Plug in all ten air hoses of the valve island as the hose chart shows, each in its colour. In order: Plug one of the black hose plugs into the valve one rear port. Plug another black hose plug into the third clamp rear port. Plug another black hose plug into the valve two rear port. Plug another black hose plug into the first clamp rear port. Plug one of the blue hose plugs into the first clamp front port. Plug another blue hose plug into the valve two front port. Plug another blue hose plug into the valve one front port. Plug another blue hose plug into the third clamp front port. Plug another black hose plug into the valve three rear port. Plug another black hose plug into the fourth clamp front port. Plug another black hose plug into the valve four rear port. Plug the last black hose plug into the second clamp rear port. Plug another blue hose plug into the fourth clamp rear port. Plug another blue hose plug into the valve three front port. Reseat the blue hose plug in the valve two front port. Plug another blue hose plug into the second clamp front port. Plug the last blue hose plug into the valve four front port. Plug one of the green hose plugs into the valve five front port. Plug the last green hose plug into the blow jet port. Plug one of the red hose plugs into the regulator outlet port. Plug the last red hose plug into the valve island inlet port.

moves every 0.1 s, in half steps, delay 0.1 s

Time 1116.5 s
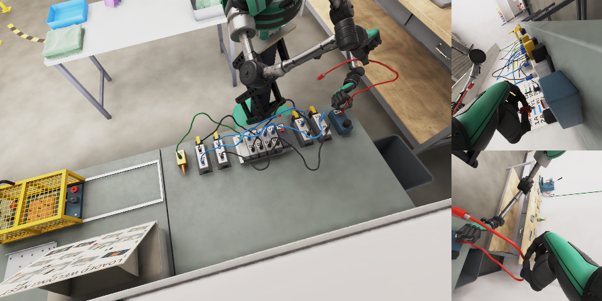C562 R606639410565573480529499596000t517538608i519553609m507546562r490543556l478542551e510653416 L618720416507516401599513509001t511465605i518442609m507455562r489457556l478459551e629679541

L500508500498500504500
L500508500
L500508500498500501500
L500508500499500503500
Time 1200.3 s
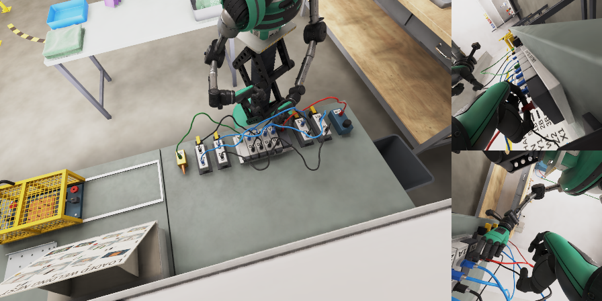C562 R520692410582532453554484583022t517521607i517572608m506544574r490540566l479539559e463691491 L545725396510514401600501510001t517466605i520443607m507456563r490457556l478458551e594688519

hold
L500496500
hold
hold
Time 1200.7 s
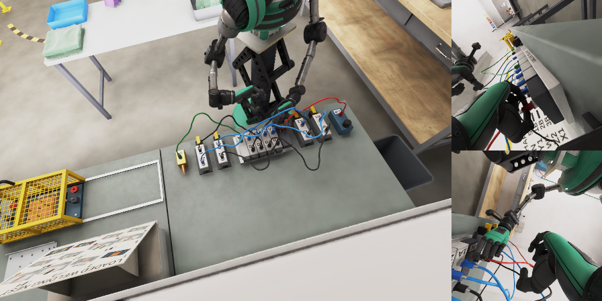C562 R520692410582532453554484583022t517521607i517572608m506544574r490540566l479539559e463691491 L545725396510514401600501510001t517466606i519443607m507456563r490457556l478458551e595689519

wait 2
L500494500
L500492500
hold
Lt499486492
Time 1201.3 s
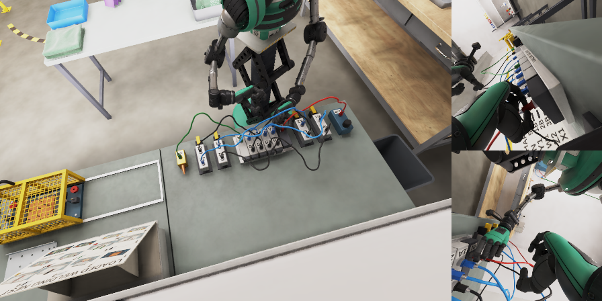C562 R520692410582532453554484583022t517521607i517572608m506544574r490540566l479539559e463691491 L545724396510514401600501510001t517466606i519443607m507456563r490457556l478458551e595688519

hold
hold
L500498500t500493496i501508496
L500500500500500500500t501500500i500501500
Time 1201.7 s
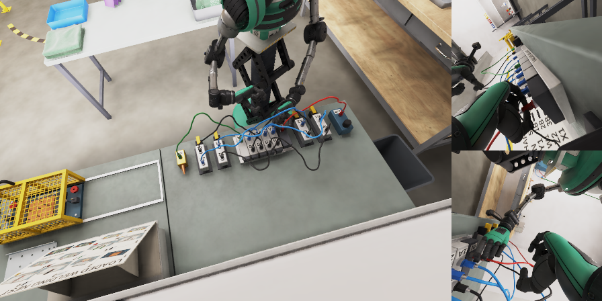C562 R520692410582532453554484583022t517521607i517572608m506544574r490540566l479539559e463691491 L545724396509513401600501510001t517465605i519443607m507456563r490457556l478458551e594688519

Lt501501500i500499500
Lt500502501i500499500
Lt500503500i500499499
L499502503t500503501i500498499
L500500514t500506501i499494500m500501504r500501504l501502502e516502509
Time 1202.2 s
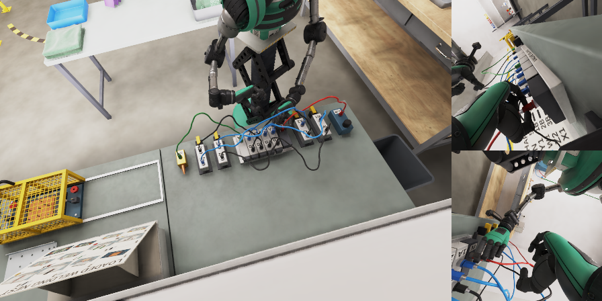C562 R520692410582532453554484583022t517521607i517572608m506544574r490540566l479539559e463691491 L545724396509513401600501510006t517468606i519441607m507456563r490457556l478458551e594688519

L499496527t500504500m500500506r500501503l500501503
L498490533t500501499m500500507r500502507l501502505
L497486531i499499500m500500506r500501504l500501503
L498480528m500501505l501502504
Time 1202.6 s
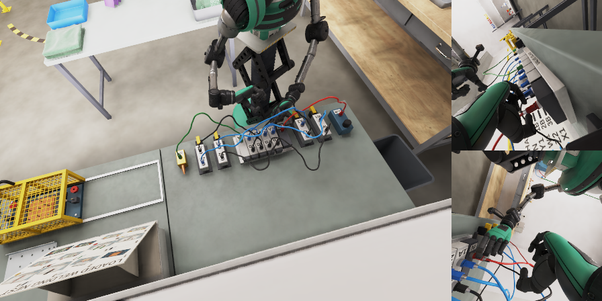C562 R520692410582532453554484583022t517521607i517572608m506544574r490540566l479539559e463691491 L544723400510513401600501510012t518472606i518435608m507456569r490459561l478460555e599690523

L498476526t500499500r500500502
L498474521m500500502r500500502l501501503
L497472517r500500502
L499468513r500500502
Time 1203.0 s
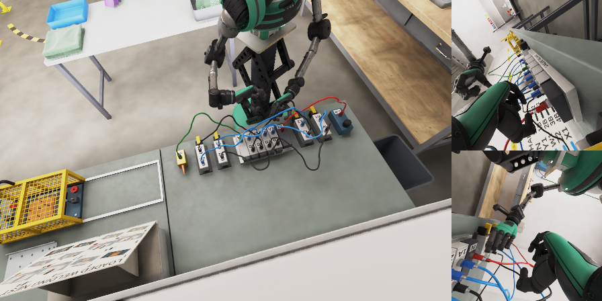C562 R520692410582532453554484583022t517521607i517572608m506544574r490540566l479539559e463691491 L544718405510514401600501510011t518471606i517435608m507457574r490459564l479461558e603690527

L500468510r500500502
L500480507
hold
hold
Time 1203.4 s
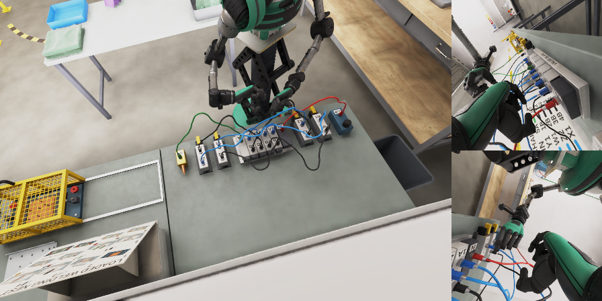C562 R520692410582532453554484583022t517521607i517572608m506544574r490540566l479539559e463691491 L544713407509513401600501510010t518471606i517435608m507457574r490459566l479461559e605690528

hold
hold
hold
L502502499
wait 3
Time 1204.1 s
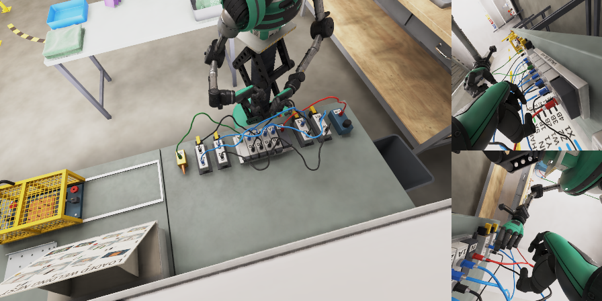C562 R520692410582532453554484583022t517521607i517572608m506544574r490540566l479539559e463691491 L544713407510513401600501510010t518471606i517435608m507457574r490459566l479461559e605690528

L501504502503506501500t500502500i500498500
L505508504509514499500
L511514502515522497500
L514518500518526497500
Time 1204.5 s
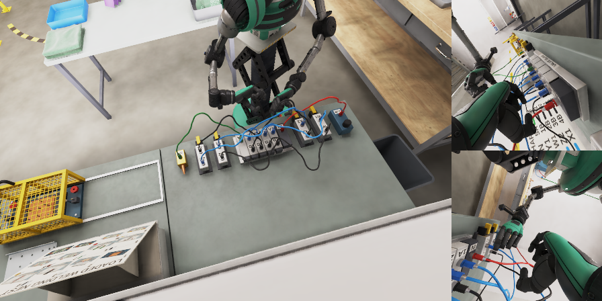C562 R520692410582532453554484583022t517521607i517572608m506544574r490540566l479539559e463691491 L544715408504517402600500504013t518473606i517433608m507457574r490459566l479461559e613684523

L515524497520528498500
L514524495520528498500
L509524492519526496500
L505524487518522497500
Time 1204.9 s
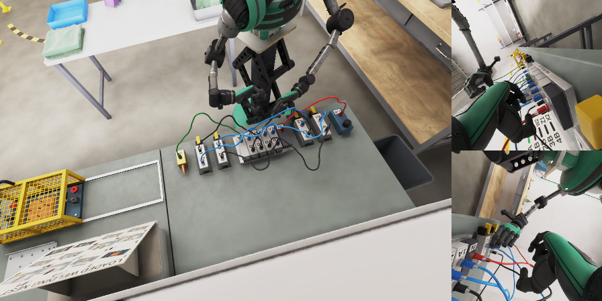C562 R520692410582532453554484583022t517521607i517572608m506544574r490540566l479539559e463691491 L546720407486529405599500485013t518473606i517433608m507457574r490459566l479461559e620668510

L500522478512514499500
L496516473
L495512479502502499500
L495508486
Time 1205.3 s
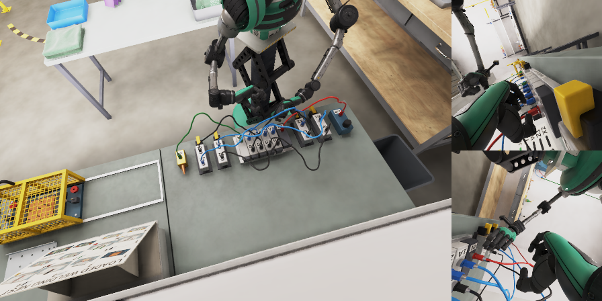C562 R520692410582532453554484583022t517521607i517572608m506544574r490540566l479539559e463691491 L545724403478536409597500477013t518473606i517433608m507457574r490459566l479461559e616664503

L497504492
hold
hold
hold
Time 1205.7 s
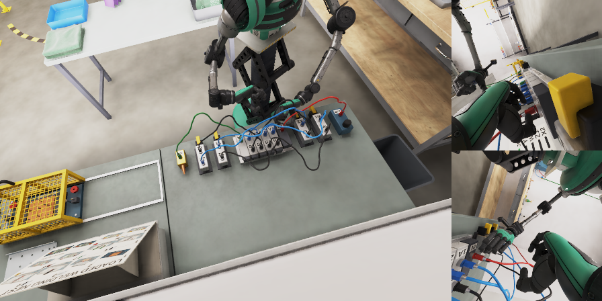C562 R520692410582532453554484583022t517521607i517572608m506544574r490540566l479539559e463691491 L545725402478536409597500477013t518473606i517433608m507457574r490459566l479461559e614664503

L501500497
L501500494
L500502490
L500502490
L499502488
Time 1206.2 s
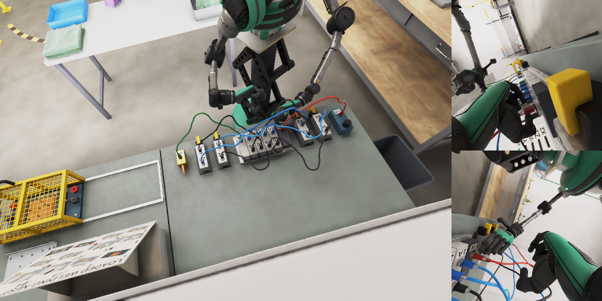C562 R520692410582532453554484583022t517521607i517572608m506544574r490540566l479539559e463691491 L545725400478536409597500477013t518473606i517433608m507457574r490459566l479461559e613664501

L498500490
L496500488
L499500491
L499500496
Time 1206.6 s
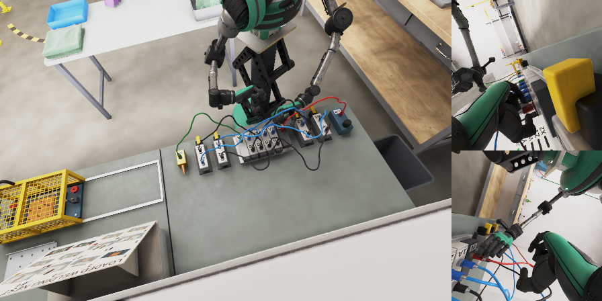C562 R520692410582532453554484583022t517521607i517572608m506544574r490540566l479539559e463691491 L545725397478536409597500477013t518473606i517433608m507457574r490459566l479461559e610664500

hold
hold
L498498501t500497500i500503500
Lt500495500i500505500e499508506
L498500501
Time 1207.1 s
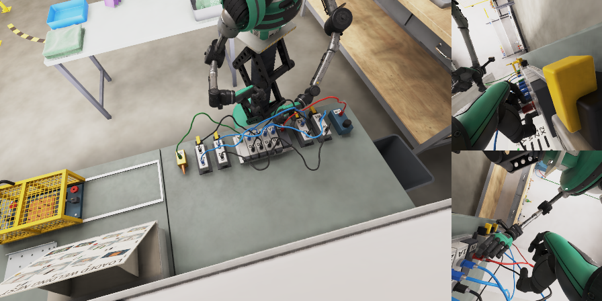C562 R520692410582532453554484583022t517521607i517572608m506544574r490540566l479539559e463691491 L545725398478536409597500477010t518471606i518435608m507457574r490459566l479461559e610665500

Li501505500
Li501505500
Lt500499500i501505500
Lt500498500i500503500
